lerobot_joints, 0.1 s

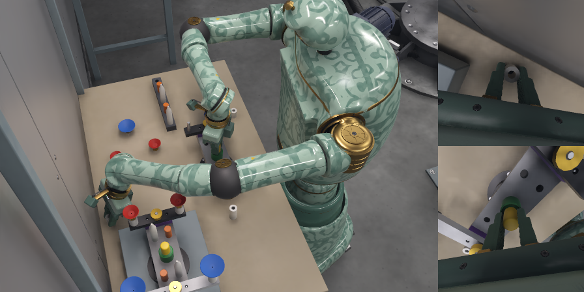R joints 98 5 -86 105 -129 116 91, 367 50 112, 0 0 -100, -50 -87 0, 21. L joints 100 12 -117 48 -109 72 -138, 699 185 20, 32 13 -94, 38 -93 0, 20. Torso joints 304. Base. Camera 503 857 1223, -10 -59 -80, -99 16 1
{"right_j1.pos": 97.6, "right_j2.pos": 4.6, "right_j3.pos": -85.9, "right_j4.pos": 104.7, "right_j5.pos": -128.6, "right_j6.pos": 115.6, "right_j7.pos": 91.5, "right_grip.pos": 19, "left_j1.pos": 100.0, "left_j2.pos": 12.0, "left_j3.pos": -117.2, "left_j4.pos": 47.7, "left_j5.pos": -108.7, "left_j6.pos": 71.6, "left_j7.pos": -138.0, "left_grip.pos": 19, "t1.pos": 303.9, "forward.pos": 0.0, "left.pos": 0.0, "turn_left.pos": 0.0}

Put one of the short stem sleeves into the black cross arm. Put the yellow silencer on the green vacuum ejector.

{"right_j1.pos": 96.4, "right_j2.pos": 4.8, "right_j3.pos": -86.9, "right_j4.pos": 104.8, "right_j5.pos": -129.4, "right_j6.pos": 114.5, "right_j7.pos": 91.9, "right_grip.pos": 0, "left_j1.pos": 99.8, "left_j2.pos": 11.8, "left_j3.pos": -117.1, "left_j4.pos": 47.1, "left_j5.pos": -108.5, "left_j6.pos": 71.7, "left_j7.pos": -138.4, "left_grip.pos": 0, "t1.pos": 303.6, "forward.pos": -0.1, "left.pos": 0.0, "turn_left.pos": 0.0}
